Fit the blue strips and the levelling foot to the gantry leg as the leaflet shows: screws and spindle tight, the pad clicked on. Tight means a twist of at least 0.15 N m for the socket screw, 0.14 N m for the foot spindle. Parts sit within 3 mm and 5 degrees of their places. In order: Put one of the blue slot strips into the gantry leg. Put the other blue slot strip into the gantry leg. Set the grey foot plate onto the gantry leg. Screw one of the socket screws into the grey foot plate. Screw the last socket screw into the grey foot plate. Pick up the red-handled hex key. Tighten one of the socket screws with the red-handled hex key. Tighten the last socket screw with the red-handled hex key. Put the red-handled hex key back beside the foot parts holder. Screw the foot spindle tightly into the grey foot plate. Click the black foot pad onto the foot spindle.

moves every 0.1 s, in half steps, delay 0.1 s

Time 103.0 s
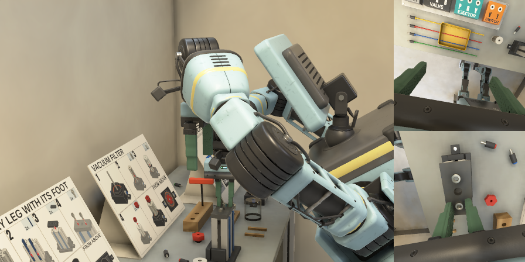C512 R516633625500600500401500513021e561567686 L499577531500600500527500596110e526558468

hold
R499480502
R499458508500496500500e513480499
R492458538500478500500
R486470566501456498540e523524537
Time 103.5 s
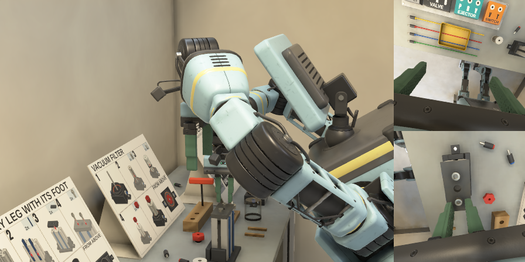C512 R516629625500600500401500512021e562565686 L499577531500600500527500596110e526558468

R481484581500434500540e521548546
R482496584502418501540
R484500580502412501540
R485500579503412499540
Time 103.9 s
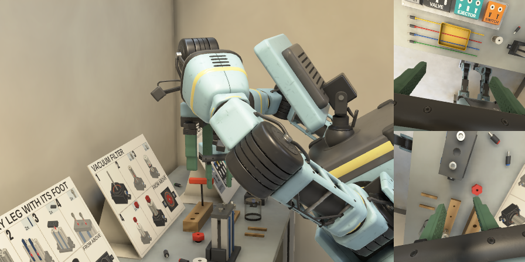C512 R512625642500600499406500466055e568572695 L499577531500600500527500596110e526558468

R486500577503414499539
R484502576500414500500
R483502578500412500500e519516517
R485500579502412501500
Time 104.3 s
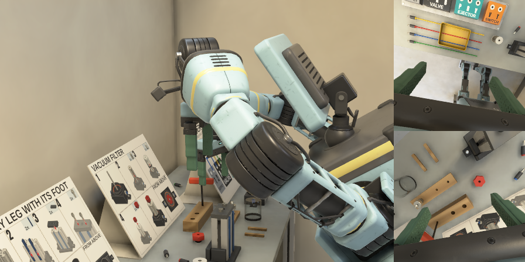C512 R509625659500600499447499415108e572579701 L499577531500600500527500596110e526558468

R485498579502414501500
R483500578503414499500
R484500576503414499500
R485500574502414501500
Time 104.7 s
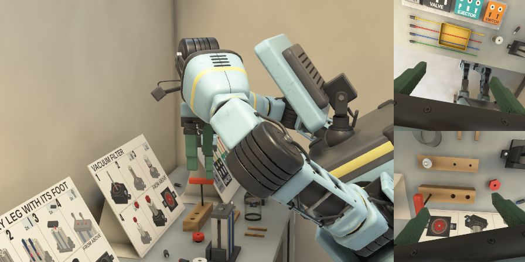C512 R506625675500600500503500400108e575583704 L500577531500600500527500596110e526558468

R485502574500416500500e505508504
R487514569501414498500e499508502
R488524562502410501500e498514504
R489528550502418501500e497514503
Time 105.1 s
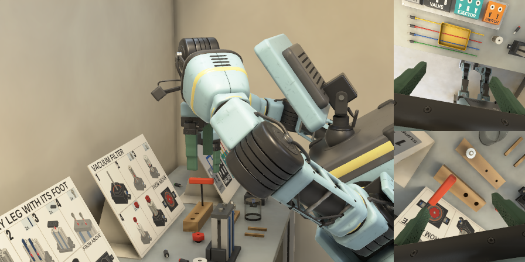C512 R502625691500600499563499422108e576585705 L500577531500600500527500596110e526558468

R494528534502434501500
R496520518500458500500
R499510508500482500500
hold
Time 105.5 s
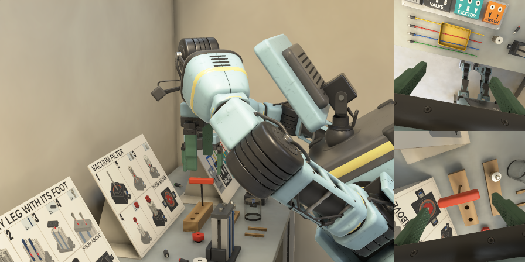C512 R500632701500600499595500470108e576588706 L499577531500600500527500596110e526558468

hold
hold
R499514497502496501496
R498526495502492501500
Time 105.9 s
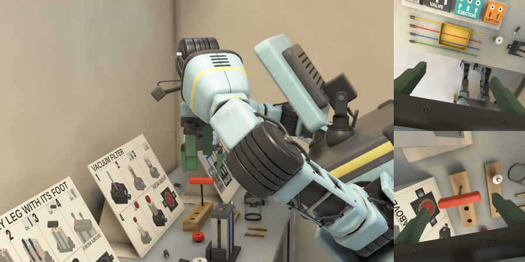C512 R500632701500600500596500472108e576588706 L500577531500600500527500596110e526558468

R497530497
R498526499
R500522500
R500516500
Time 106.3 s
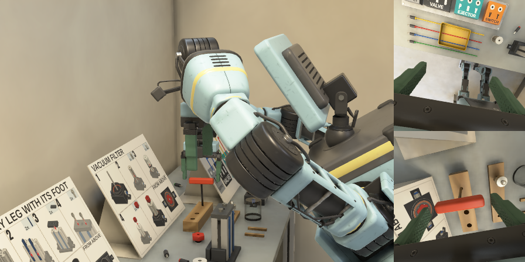C512 R500638700499600501597501475104e576591706 L499577531500600500527500596110e526558468

R500510500
hold
hold
R500500500500500500460
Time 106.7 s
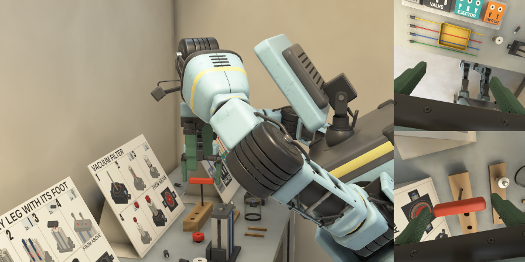C512 R500640700499600501597501475104e576592707 L499577531500600500527500596110e526558468

R500500500500500500460
R500500500500500500460
R500500500500500500460
R500500500500500500490
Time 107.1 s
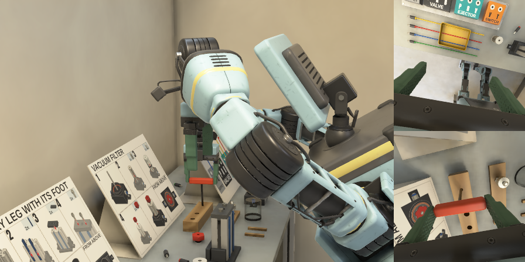C512 R500640700499600501597501475084e576592707 L499577531500600500527500596110e526558468

R500500500500500500490
R500500500500500500490
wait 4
R500478500
R500452500
R498426499
R499410497
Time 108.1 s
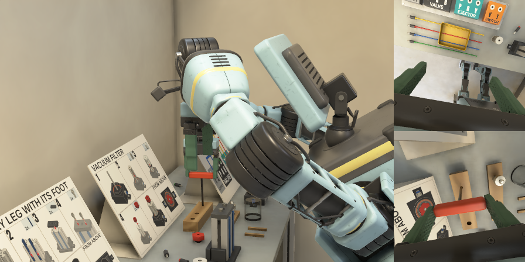C512 R500633701499600501597501475084e576590706 L499577531500600500527500596110e526558468

R501400494499500497500e487456481
R503398488499498497500e484452477
R506404472500484500500e489454480
R510416452502468501500
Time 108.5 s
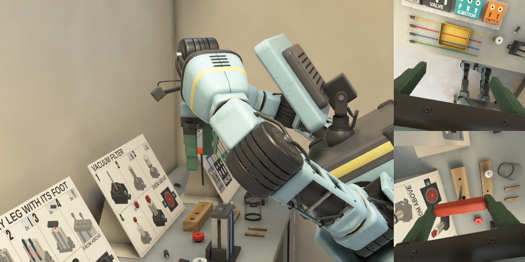C512 R500611698500600500597500478084e573581702 L499577531500600500527500596110e526558468

R515436428500444500500
R517460411501426498500
R520480401501420498500
R521494398499418497500
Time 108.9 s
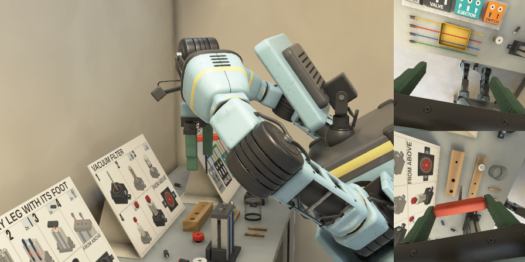C512 R504599682500600501597500524084e572575699 L499577531500600500527500596110e526558468

R521504398498418499500e489496491
R521506398498418499500e484494486
R521506398499420497500e474496480
R519506397500418500500e473494477
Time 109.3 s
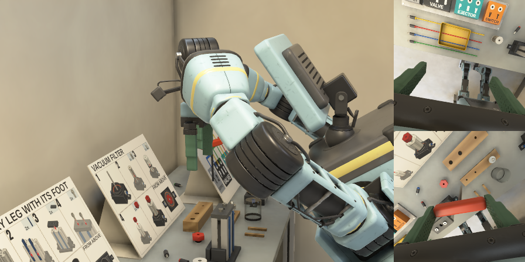C512 R509599659500600500564500577084e569574697 L500577531500600500527500596110e526558468

R521506398500418500500e477480472
R523504399499420497500e473482468
R520504406499420497500e465492465
R516506415500422500500e464500467
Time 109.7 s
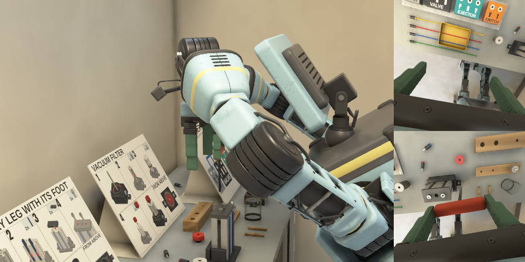C512 R513600637500600500506500600084e563571691 L500577531500600500527500596110e526558468

R513504436500438500500e473500473
R510502458498458499500
R504500480498478499500
hold
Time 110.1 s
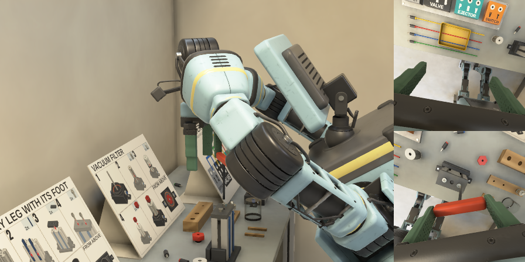C512 R516601624500600500465500594084e557571684 L499577531500600500527500596110e526559468

hold
R499502502497500501500
R501504503496500500500
R501504503496500500500
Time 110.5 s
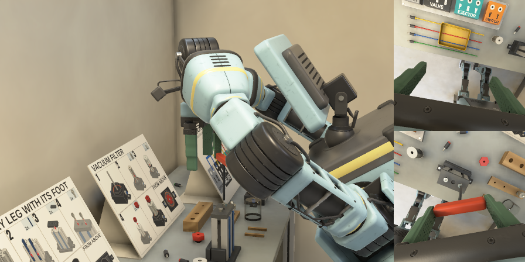C512 R516601624500600499464501593084e557571685 L499577531500600500527500596110e526558468

R502504501496500500500
R500506500
R500508500496500498500
R500510500
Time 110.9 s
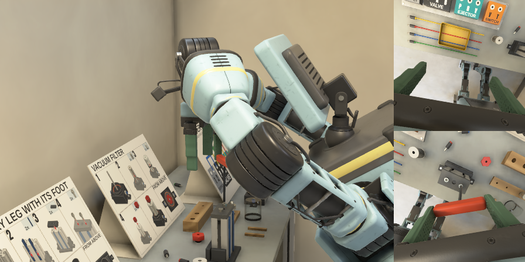C512 R516603624500600496464504593084e557573686 L500577531500600500527500596110e526558468

R502510501
hold
R500502500
hold
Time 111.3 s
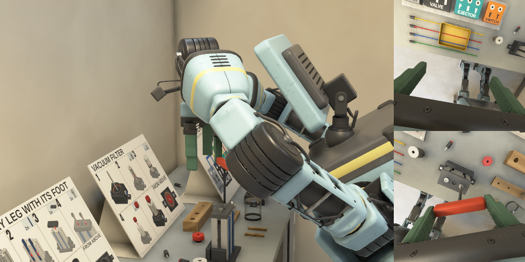C512 R516604624500600495464505593084e557574687 L499577531500600500527500596110e526558468

hold
R500500500500520500500
R500500500500544500500
R500500500500572500500e514480504
R500500500500594500500
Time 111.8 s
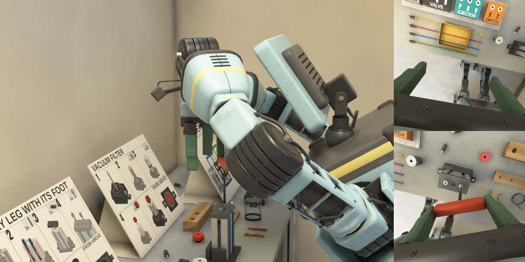C512 R516604624499600495487505599084e558573687 L499577531500600500527500596110e526558468

R500500500499602502500
R499500502500604500500e515472496
R499500502500606500500
R499498502502606501500
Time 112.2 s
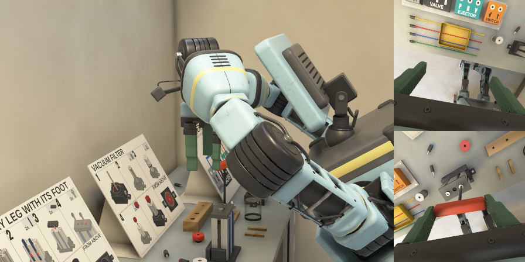C512 R516605624496600497561505579084e561568687 L499577531500600500527500596110e526558468

R499498502502604501500e512468488
R499498502502604501500
R501500503501606503500e513468486
R501500503501606503500
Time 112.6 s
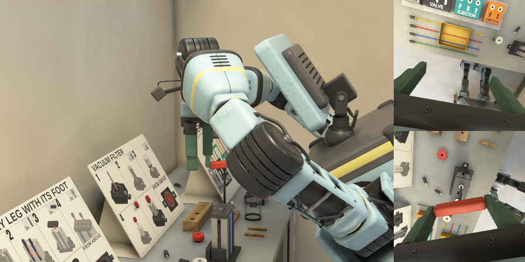C512 R516605624495600501599504511084e564562685 L499577531500600500527500596110e526558468

R499500502502602501500
R499498502500600500500e499488488
R499500502500600500500e494498493
R499500502502600501500e494500493
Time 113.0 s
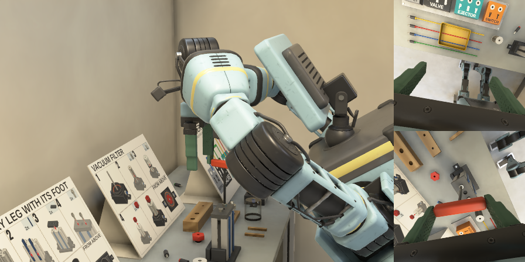C512 R516605624498600503578504437084e565557682 L499577531500600500527500596110e526558468

R501500503502600501500
R501500503502600501500e497498497
R499500502502582501500e488512501
R499500502502556501500e488514501
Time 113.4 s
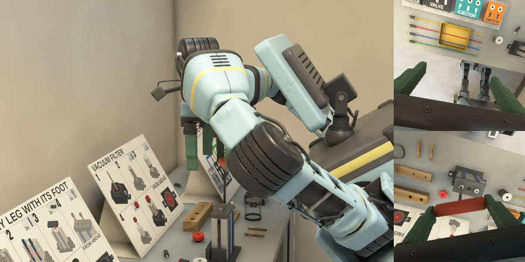C512 R516605624501600504514504401084e564557681 L500577531500600500527500596110e526558468

R499500502502540501500
R499500502502538501500e496502498
R499500502502538501500e493510501
R501500503502538501500
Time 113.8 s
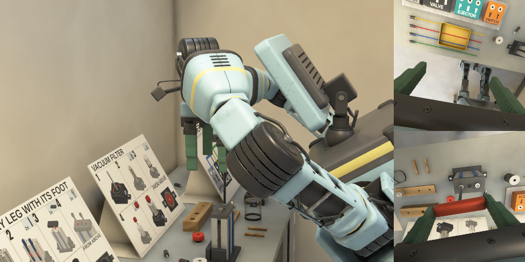C512 R516605624503600503482504402084e562559682 L500577531500600500527500596110e526558468

R501500503502532501500
R501500503502522501500
R499500502504516502500
R499500502504516502500
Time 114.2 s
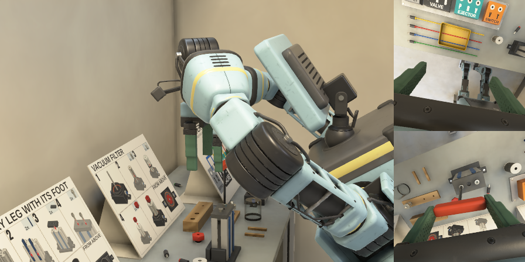C512 R516605624504600502465504407084e562560682 L499577531500600500527500596110e526558468

R501500503502516501500
R501500503502516501500
hold
R499500502504506500500
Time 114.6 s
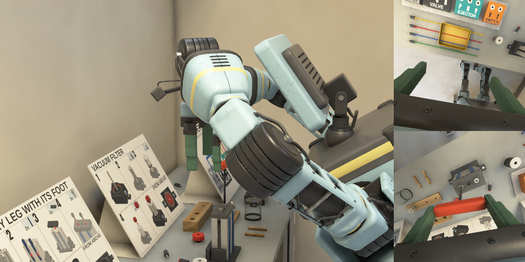C512 R516605624504600502455503411084e563559682 L499577531500600500527500596110e526558468

hold
hold
R501500503502494501500
R501498503502486501500
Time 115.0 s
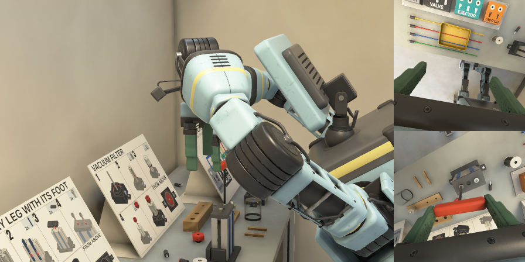C512 R516605624504600502455504411084e562559681 L499577531500600500527500596110e526558468

R501492503504488502500
R499486502
R499482502
R501482498501496498500
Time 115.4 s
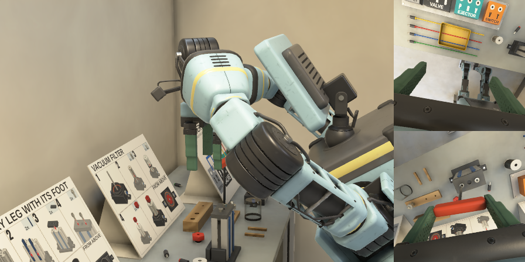C512 R516603625503600504461505408084e563559681 L499577531500600500527500596110e526558468

R500490496500480500500
R498496495500458500500
R497500492501430498500
R498500490501408498500
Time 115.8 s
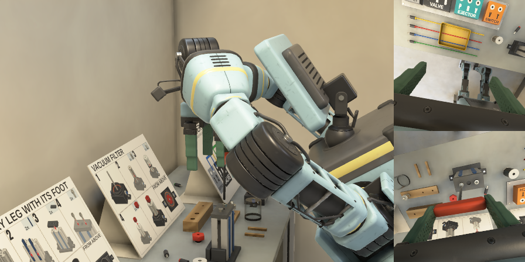C512 R516601624503600505483505402084e562559681 L500577531500600500527500596110e526558468

R496500489500398500500
R497500488500398500500e487518501
R498500486500398500500e487516499
R496500485500396500500e484520497
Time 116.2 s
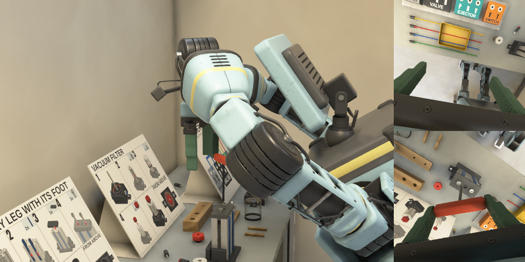C512 R515601621499600505557505418084e558564680 L499577531500600500527500596110e526558468

R494502484500396500500e484522497
R494502484501398498500
R496500485503398499500
R496498485500396500500e491510496
